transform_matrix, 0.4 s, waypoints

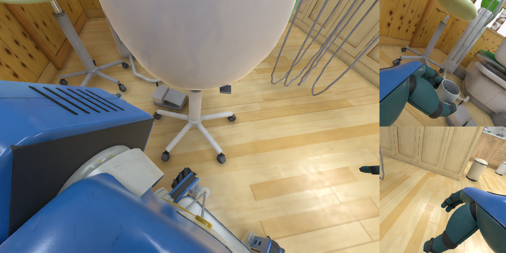R 499 -212 444, 30 27 -91, 67 -74 0, 80, tips 15 -1 124, 21 94 125, 4 95 125. L 277 632 279, 96 4 -28, 5 -100 0, 33, tips 16 -20 124, 21 -67 125, 4 -69 125. Base. Head 41 54. Camera 105 48 786, 44 38 -81, 66 -75 0
right matrix: 0.677 0.670 0.304 0.499 0.613 -0.742 0.270 -0.212 0.407 0.003 -0.914 0.444; gripper: 0.080; thumb: 0.015 -0.001 0.124; index: 0.021 0.094 0.125; middle: 0.004 0.095 0.125
left matrix: 0.276 0.046 0.960 0.277 0.016 -0.999 0.043 0.632 0.961 0.003 -0.276 0.279; gripper: 0.033; thumb: 0.016 -0.020 0.124; index: 0.021 -0.067 0.125; middle: 0.004 -0.069 0.125
base: 0.000 0.000 0.000
head: 0.720 0.950

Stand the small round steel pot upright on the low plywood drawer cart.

right matrix: 0.677 0.670 0.304 0.499 0.613 -0.742 0.271 -0.212 0.407 0.003 -0.913 0.456; index: 0.021 0.095 0.125; middle: 0.004 0.094 0.125
left matrix: 0.277 0.045 0.960 0.278 0.016 -0.999 0.043 0.632 0.961 0.003 -0.277 0.291; gripper: 0.018; thumb: 0.015 -0.034 0.121; index: 0.020 -0.060 0.123; middle: 0.004 -0.063 0.123
